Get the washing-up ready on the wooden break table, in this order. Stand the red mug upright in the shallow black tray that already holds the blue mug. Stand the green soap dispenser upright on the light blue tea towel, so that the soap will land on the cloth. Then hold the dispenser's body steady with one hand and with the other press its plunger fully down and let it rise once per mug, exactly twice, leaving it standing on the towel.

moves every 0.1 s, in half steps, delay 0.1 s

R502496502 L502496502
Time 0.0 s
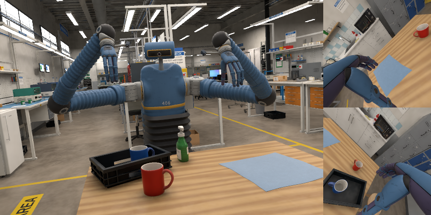C507 R449500530500600501519501402116t515473639i523611642m506611642r489611637e360526595 L578517551500600500482500598116t515527639i523389642m506389642r489389637e651543628

R509510491498502500500e498494502
R520530472496504500500e494494505
R528552453494506501500t500503501i500499500m500499500r500499500e506510495 L502498504
R537568441492508499500t500507503i500496501m500498500r500498500
R543574436492508499500t500501500i500499500m500499500
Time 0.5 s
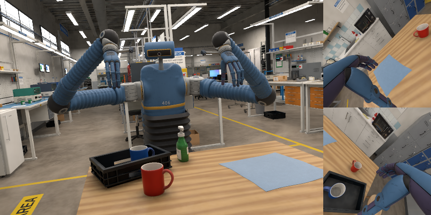C507 R454511520500600497514497401116t515476640i523609642m506610642r489611637e360527595 L578517551500600500482500598116t515527639i523389642m506389642r489389637e651543628

R543574438490508499500t500500501i500498500m500497500r500497500
R543572440490508499500t500498499m500498500r500499500
R547574442490508501500t500501500m500498500r500498500
R547572438490510501500r500499500
R546576432490508499500t500502501i500495500m500494500r500494500
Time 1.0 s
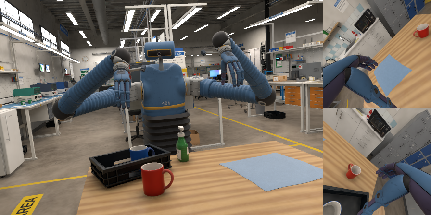C507 R466532503500599490507490401116t515476640i523607642m506607642r490608637e369536589 L578517551500600500482500598116t515527639i523389642m506389642r489389637e651543628

R544576428490508499500t500502501i500497500m500497500r500498500
R544578430490508499500i500495500m500495500r500495500
R544574432488510499500i500500499m500501500r500501500
R542576434488510499500i500497500m500496500r500496500
R543574436488510501500t500502501i500501500m500501500r500501500
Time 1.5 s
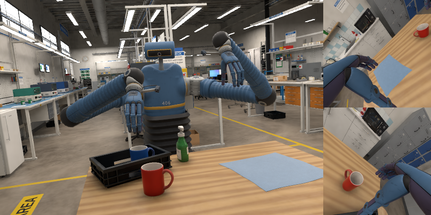C507 R478553483500598482499482402109t515479641i523603642m506603642r490603637e381545583 L579517551500600500482500598116t515527639i523389642m506389642r489389637e651543628

R542570434490510501500t500501500i500497500m500496500r500496500e564542476
R539558440492506499500t500502500i501500500m500501500r500501500
R532540451494504499500t500499500i500502500m500502500r500502500
R519516470494504501500
R509504491m500502500r500502500
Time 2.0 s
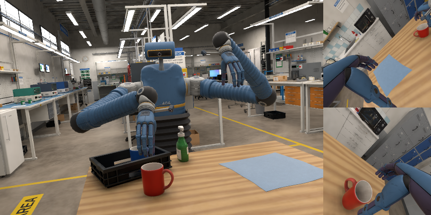C507 R487567469498597476493476403109t515479641i523603642m506603642r490604637e393551579 L579517551500600500482500598116t515527639i523389642m506389642r489389637e651543628

R500498500
L498496502
hold
hold
hold
R498492504
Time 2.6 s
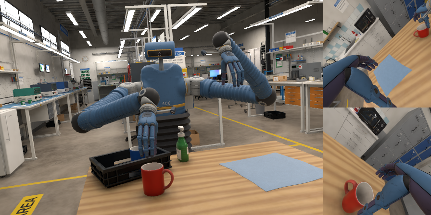C507 R487567468498597475493475403110t515479641i523604642m506604642r490604637e394551579 L579517551500600500481500598116t515527639i523389642m506389642r489389637e651543628

hold
hold
hold
R496524498t500501500r500499500
R492552497t500507502i500496500m500498500r500496500
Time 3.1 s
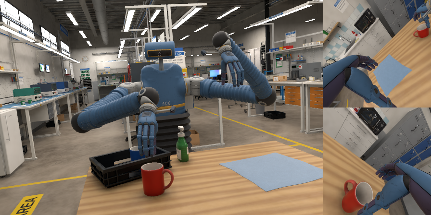C507 R486568468498597475493475403109t515479641i523604642m506604642r490604637e393551579 L579517551500600500482500598116t515527639i523389642m506389642r489389637e651543628

R492572497t500501500i500499500m500499500r500499500
R496572498t500503500i500496500m500495500r500497500
R500556502t500503501i500497500m500498500r500497500
R500534504t500517504i500489501m500495500
R500510502t500500499i500499500m500498500
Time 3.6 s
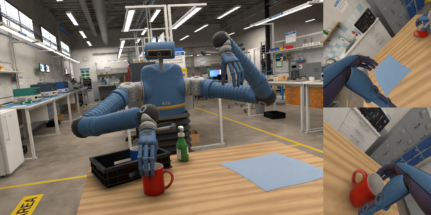C507 R485585468498597475493475403095t515488643i523597642m506599642r490599637e392558581 L579517551500600500482500598116t515527639i523389642m506389642r489389637e651543628

Rt500505500i500496500m500497500
Rt500493497i500503499m500499500r500499500
Rt500497501i500499500m500498500r500498500
Rt500502499i500497500m500496500r500495500
Rt500506499i500495500m500495500r500495500
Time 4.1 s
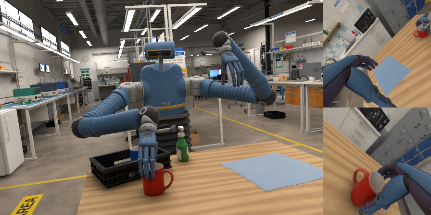C507 R485585468498597475493475403092t515488643i523594642m506595642r490597637e392558581 L579517551500600500482500598116t515527639i523389642m506389642r489389637e651543628

Rt500506498i500495500m500495500r500495500
Ri500495500m500495500r500495500
Ri500501500m500495500r500495500
Ri500501500m500495500r500495500
Rt500502501i500499500m500499500r500495500
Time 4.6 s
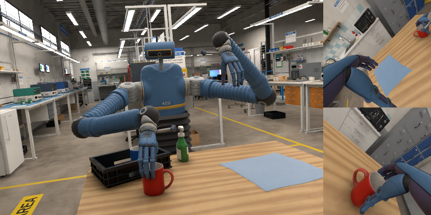C507 R486585468498597475493475403090t515488640i523593642m506591643r490588637e392558581 L579517551500600500482500598116t515527639i523389642m506389642r489389637e651543628

Rt500517507i499487500m500494499
Rt501532507i499479498m500489498
Rt501541504i498474496m500485497
Ri498474496m500485497
Rt501534502i498473496m500484497r500494499
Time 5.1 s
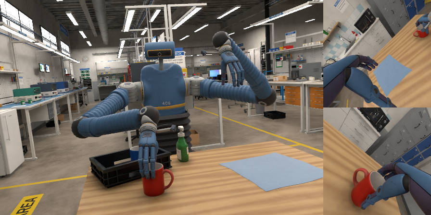C507 R486585468498597475493475403077t514499646i523591642m506591642r490586637e392558581 L579517551500600500482500598116t515527639i523389642m506389642r489389637e651543628

hold
Rm500483497
R500492502
R499466506e506498497
R493436513500498498500
R478408526
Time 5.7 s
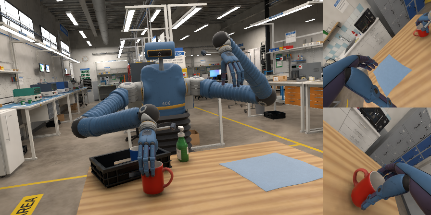C507 R485580469499597475493475403080t514496645i524591642m506590643r489585637e391557581 L579517550500600500482500598116t515527639i523389642m506389642r489389637e651543628

R461398539500496500500
R448406553500496500500
R443428563502496500500
R440446571502496500500
R434458578500494500500t503535503i497473496m500484497e428496544
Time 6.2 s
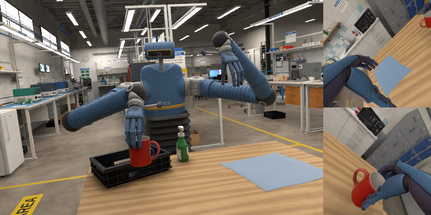C507 R472559483500597475496475403080t514496645i524591643m505590643r489584637e375548587 L579517551500600500482500598116t515527639i523389642m506389642r489389637e651543628

R429472584
R425482589502496500500
R425492589502496500500
R429496584502496500500
R444502569
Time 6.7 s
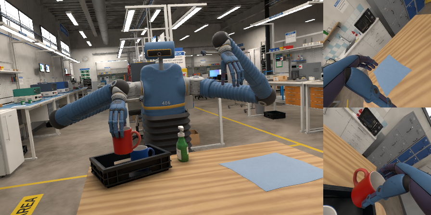C507 R453556505501597475500475403077t515499646i523591642m505590643r489584637e352547605 L578517551500600500482500598116t515527639i523389642m506389642r489389637e651543628

R460504552502498500500
R480502528
R493498511t501531502m501483497r501496500
hold
L502498504
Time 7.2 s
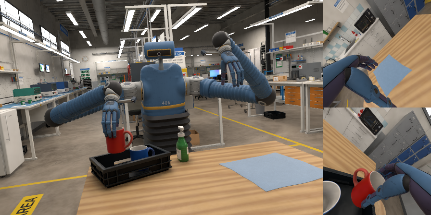C507 R447558511501597476501476403076t515499646i523591642m505590643r489584637e345546611 L578517550500600500482500598116t515527639i523389642m506389642r489389637e651543628

hold
L502496504
hold
R504494504
Rt500531502
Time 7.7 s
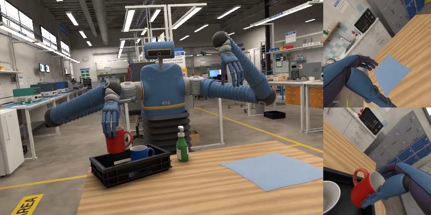C507 R447557511501597476501476403077t515499646i523591642m506590643r490584637e345546611 L578517551500600500482500598116t515527639i523389642m506389642r489389637e651543628

hold
hold
R502522500
R504554500
R504580502
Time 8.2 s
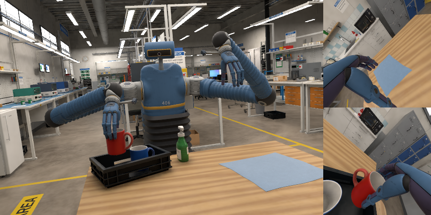C507 R448563511501597476501476403077t514499646i523590643m506590643r490584638e345548612 L578517551500600500482500598116t515527639i523389642m506389642r489389637e651543628

R502588504
R500578504
R500560502
R500542502
R502528502
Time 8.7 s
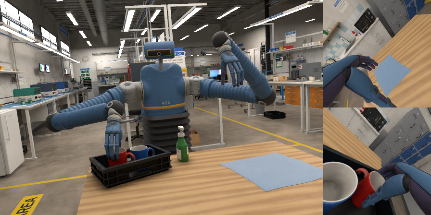C507 R447583511501597476501476403077t514499646i523590643m506590643r490584638e344555615 L578517551500600500482500598116t515527639i523389642m506389642r489389637e651543628

R502512502
hold
hold
Rt502530502i497473496m501484497
R502496502500500500500
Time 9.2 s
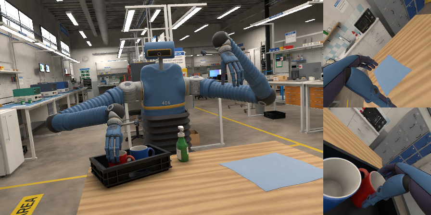C507 R447584511501597475501475403077t514498646i523590642m506590643r490584637e344555615 L578517551500600500482500598116t515527639i523389642m506389642r489389637e651543628

hold
hold
hold
R502494502500500500500
hold
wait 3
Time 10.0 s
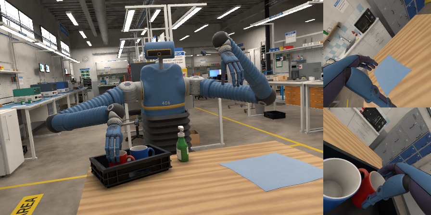C507 R448584511501597475501475403078t514497645i523590643m506590643r490584638e344555615 L578517551500600500482500598116t515527639i523389642m506389642r489389637e651543628

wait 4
Rt501516503i498485499m500491499r500498500
Rt500501500i500499500m500499500r500499500
Rt500498500i500501500m500501500r500501500
Rt500499499
Rt500501498i500501500m500501500r500502500
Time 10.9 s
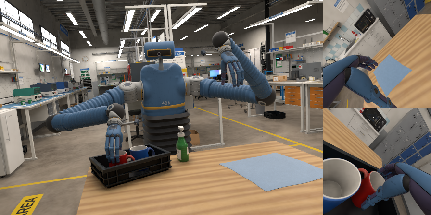C507 R448584511501597475501475403083t514494645i523592643m505591643r489585638e344555615 L578517551500600500482500598116t515527639i523389642m506389642r489389637e651543628

Rm500501500
Rt500499499i500504500m500504500r500505500
Rt501495499i499507499m501508499r500511500
Rt501488497i499507500m501508499r501514499
Rt502494498i500503500m500504499
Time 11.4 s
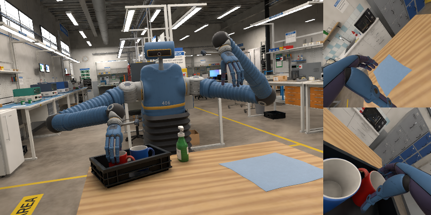C507 R448584511501597475501475403096t514489642i523599642m506599642r489595638e344555615 L578517551500600500482500598116t515527639i523389642m506389642r489389637e651543628

Rt500494499r500504500
Rt500500501m500498500
Ri500499500r500499500
Rt500500499r500499500
hold
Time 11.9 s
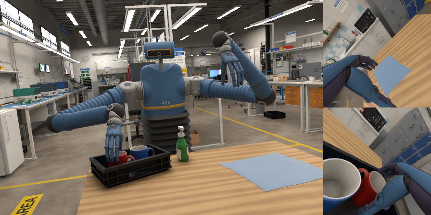C507 R448584511501597475501475403103t515483641i523600642m506600642r490601637e344555615 L578517551500600500482500598116t515527639i523389642m506389642r489389637e651543628

hold
R500486502 L496500502498504500500t500499500i500501500r500502500e504502504
R498466504502500502500 L482510504496514502500t500493503i500505501m500502500e511496511
R498438504 L468518503496524502500t500498501i500503500m500503500r500502500e522488518
R498412504 L458524502494532505500t500498501i500503500m500504500r500503500e524486522
R498400502 L450530500494536505500t500498501m500502500e511508513
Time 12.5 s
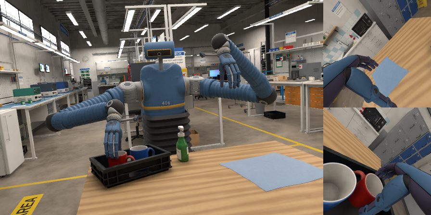C507 R447575511501597476501476403102t515483641i523600642m506600642r490601637e344551614 L573520550500600498494502600116t515523640i523393643m506392642r489391637e655540631

R502394502 L448530501492536505500i500504500m500504500r500505500e496528502
R504410502 L446530499493536507500t500495501i500504500m500505500r500505500
R502432502 L448528499493538507500i500504500m500505500r500505500
R500452502 L448526499492538505500t500496500i500504500m500505500r500505500
R500476504 L448526499492536505500t500497500i500504500m500505500r500505500
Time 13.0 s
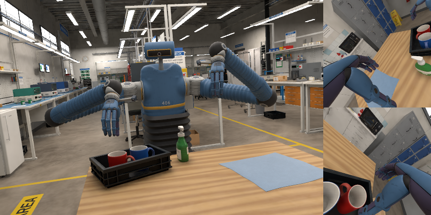C507 R447553511501597476501476403102t515483641i523600642m506600642r490601637e346544610 L559528549494600493528508596105t515517642i523398642m506398642r490398637e653548631

L450528498494536505500t500497500i500505500m500505500r500505500
L450528498494538505500t500497500i500505500m500505500r500505500
L450528498493538507500t499497501i500505500m500505500r500505500
L451524496493536507500t499498502i500505500m500505500r500504500
L453524496494536505500t500495499i500505500m500505500r500505500
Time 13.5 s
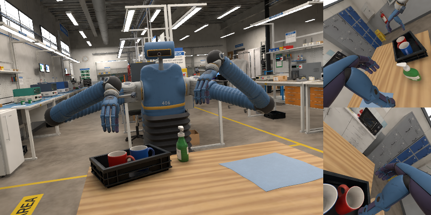C507 R447552511501597476501476403102t515483641i523600642m506600642r490601637e346544610 L544536548488599490558515580092t515513642i523406642m506406642r490406637e647558629

L455522496494536505500t500494499i500505500m500505500r500504500
L458524498492536505500i500505500m500505500r500505500
L458522498492538505500i500505500m500504500r500504500
L454528498494538505500t500494499i500505500m500505500r500505500
L442538497494536505500t500497500i500505500m500504500r500504500
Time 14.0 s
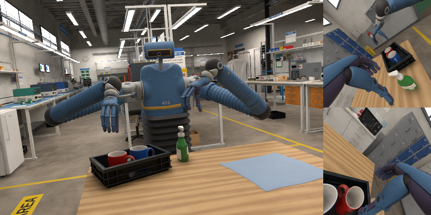C507 R447552511501597476501476403102t515483641i523600642m506600642r490601637e346544610 L532543546481598489581522555078t515507642i523414642m506414642r490413637e640566625

L442540497494530505500t500496500i500504500m500504500r500504500
L454530498494524505500t500495501m500503500r500503500
L474516498496516502500t500495501
L488504501i500502500
Lt500491502i500506499m500503499
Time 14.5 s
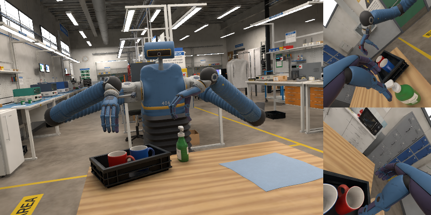C507 R447552511501597476501476403102t515483641i523600642m506600642r490601637e346544610 L520552545476597490590526534066t515500643i523419642m506419642r490418637e632572622

Lt500499500i500501500m501500500
Li500498500m500499500
hold
hold
L504494504
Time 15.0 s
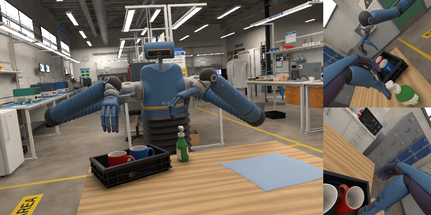C507 R447552511501597476501476403102t515483641i523600642m506600642r490601637e346544610 L520552545476597490590526535064t515498643i523419642m506419642r490418637e632572622

L505494506
hold
hold
hold
L501524506500502500500t500498500i500502500m500503500r500502500
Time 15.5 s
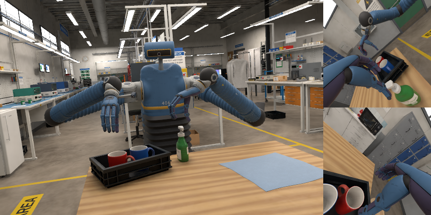C507 R447552511501597476501476403102t515483641i523600642m506600642r490601637e346544610 L520551545476597490590526535064t515498643i523419642m506419642r490418637e633572622

L499552508t500494501i500503500m500502500r500506500
L501572508t500499500i500501500m500501500r500501500
L501572506t500497500i500503500m500503500r500503500e506538526
L500556504t500496500i500505500m500505500r500505500
L500532504r500505500
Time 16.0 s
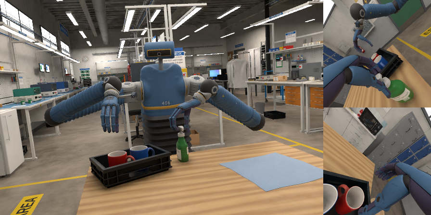C507 R447552511501597476501476403102t515483641i523600642m506600642r490601637e346544610 L520568547476597491591526534054t515492644i523424642m506424642r490424637e634580628

Lt500497501i500502500m500501500
Lt500489501i500506499m500503499
L502496502t499500500i500501500m500501500
L502498502t500499499i500504500m500504500r500504500
Lt500499500i500504501m500504501r500505500
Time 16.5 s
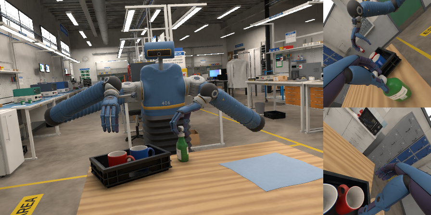C507 R447552511501597476501476403102t515483641i523600642m506600642r490601637e346544610 L520570547476597491591526534044t515487644i523429642m506427642r490427637e634581629

Lt500495500m500504500r500505500
Lt500495500i500505500m500505500r500505500
Lt500495500i500506500m500505500r500505500
Lt500495500i500506500m500505500r500505500
Lt500499500i500501500m500505500r500505500
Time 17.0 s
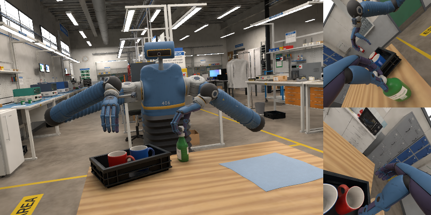C507 R447552511501597476501476403102t515483641i523600642m506600642r490601637e346544610 L520570547476597491591526534030t515480644i523436643m506435642r490436637e634581629

Lt500492500i499505498m500501499r500504500
Lt501479500i498511496m500504498
Lt502465497i498518493m500508496
Lt503466497i498519493m500510496
Lt503467496i497521492m500513495r500502500
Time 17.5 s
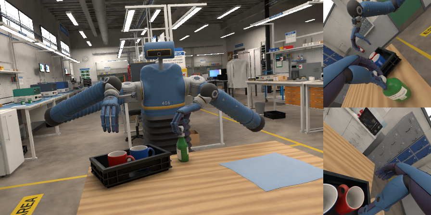C507 R447552511501597476501476403102t515483641i523600642m506600642r490601637e346544610 L520570547476597491591526534025t514474645i524437642m506433642r490440637e634581629

Lm500514495
Li497521492r500502500
hold
R518498504498502496500t500501500i500499500r500499500 L508484499500498500500
R547500510495504490500 L520462494500494500500
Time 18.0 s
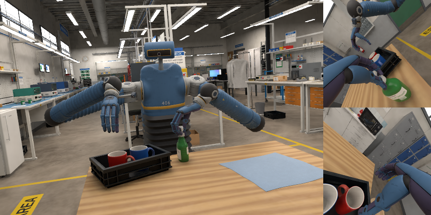C507 R448552511501597475500475403102t515483641i523600642m506600642r490601637e346545609 L520569546476597491590525534024t514475644i524437642m506433642r490442637e635581629

R573502514495508484500t500502500i499500500 L541450482500488500500
R592504516492510481500t500501500i500499500m500498500r500499500 L567452468500482500500t505467497m500514495
R602506517492512479500t500502500i500500499m500499500r500498500 L585464459500476500500
R606508515492512479500t500506501i500497500m500498500 L591472456498468500500
R603508511490512477500t499501500i500499500 L595478456498464500500
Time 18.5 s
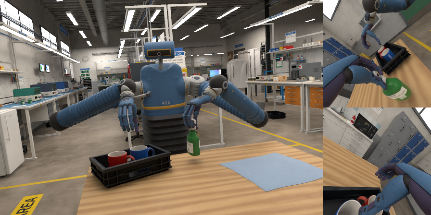C507 R472554515516594469487471405097t516487641i523598642m506599642r490598637e359552599 L537560537478597487582525551023t514474645i524438642m506434642r490442637e642574631

R604510515490512477500i500498500m500498500r500499500 L597482456498466500500
R604510517492512477500t500498500m500499500r500498500 L598486453500466500500
R606510515492512477500t500505501i500497500m500498500 L600490451500468500500
R608508513490512477500t500502501i500498500 L600492451498468500500
R608508515490512477500t500503500i500497500r500499500e593550466 L600494453498468500500
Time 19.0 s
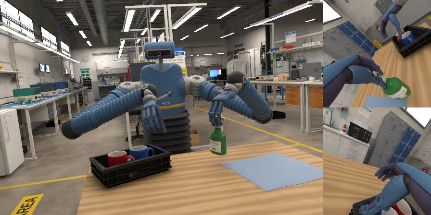C507 R501557517531586459469468410091t515490642i523595642m506596642r490596637e379563589 L564558524483597481563526573024t515474646i524438642m506434643r490442637e650571637

R606508517490512479500t500510501i500493500m500496500r500498500e581512463 L599496455498468498500
R604506519492512479500t500498501i500499500m500498500e558446455 L597502457500466498500
R602504519490512477500t500497501i500500501m500498500r500498500e550392448 L595506458500466500500
R602510521492512475500t500498499i500502500e560382449 L591514458498472500500
R602516521492512475500t500503497i500499500m500498500r500498500e576390453 L571522464498480498500
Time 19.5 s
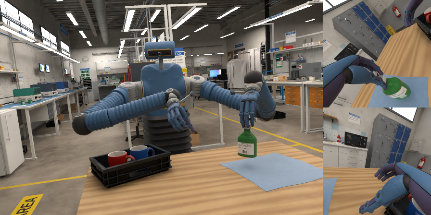C507 R530560521543574448453469417090t515488643i523592643m506593642r490594637e397548577 L590560511489597477539526588024t515474646i524438642m506434643r490442637e655569642

R602514521492512475500t500507502i500496500r500498500e593398458 L544526474498486498500t505468495
R600516521492512477500t500500501i500499500e605416465 L519532486
R600518523492512479500t500502500i500498500m500499500r500498500e614442472 L504534496500496498500
R588516520494508482500t500508500i500495500m500497500e605462481 L498522500
R565514514497506486500t500501498i501500500m500499500e583478489 L496508502
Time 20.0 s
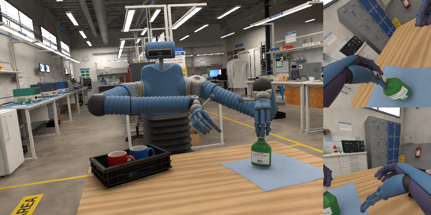C507 R557565526551559438439474425080t515495643i523588642m506590642r490591637e424527569 L597569507491597476533526591024t516474644i524437642m506434643r490442637e655572643

R539510509497504490500t500502500i500498500m500498500e556492495
Rt500496498i500503500m500501500
L496496502
R496498500m500501500 L496496502
hold
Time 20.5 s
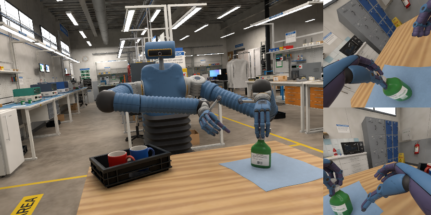C507 R563566527552556436436476427081t515494641i523590642m506590642r490591637e430526568 L597570507492597476533526591024t516474644i524437643m506434643r490442637e655572644

hold
R498496502
R494496503 L498494502
R494498501t500499500
hold
hold
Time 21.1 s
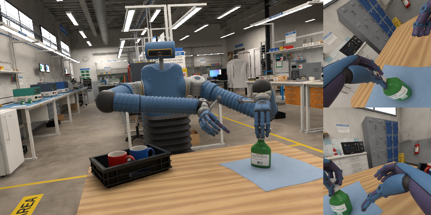C507 R562567527552557436436476427082t515493641i523590642m506590642r490591637e430526568 L597569507492597476533526591024t516474644i524437643m506434643r490442637e655572644

hold
L498496500t502481499i497513496m500509497
Lt500497500i500502499m500502499
Lt500501500i500499500m500499500r500499500
hold
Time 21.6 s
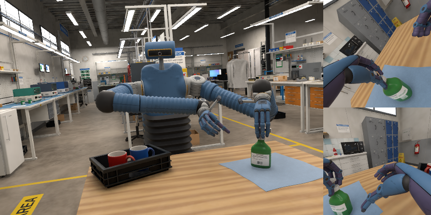C507 R562567527552556436436476427082t515493641i523590642m506590642r490591637e430526568 L597569507491597476533526591026t516475644i524436643m506433643r490442637e655572644

Lt500501500r500498500
Li500500499m500499500r500498500
L498496502t500504500i500497499m500496499r500496500
Lt499511500i499493499m500492499r500490500
Lt499516499i499489499m500491499r500488500
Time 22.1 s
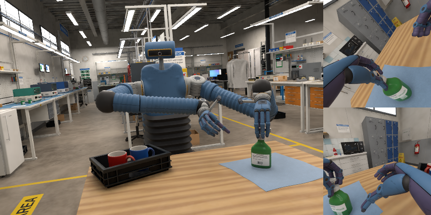C507 R562567527552557436436476427082t515493641i523590642m506590642r490591637e430526568 L597570507492597476533526591037t516481645i524431642m506428642r490436637e655572644

Lt499511499i499492500m500494500r500489500
Li500498500m500498500
Lt500501500m500501500
R504500498e512492499 L498488502m500503500
R519510486e532468497 L498466500m500503500
